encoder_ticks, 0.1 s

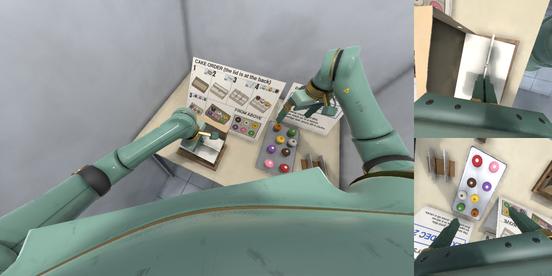R joints 12 49 3 117 162 164 127, 353 -406 218, 0 0 -100, 0 100 0, 110. L joints 40 11 -67 99 69 -105 154, 375 -43 105, 14 -25 -96, -75 61 -27, 2. Torso joints 443. Base. Camera 100 -14 642, 47 -10 -88, -20 -98 0
2181,2601,2082,3385,3889,3914,3489,110,2501,2169,1289,3178,2831,851,3798,2,443,0,0,2048

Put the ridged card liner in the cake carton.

2182,2601,2081,3384,3889,3914,3489,110,2489,2168,1287,3154,2799,893,3765,0,443,0,0,2048
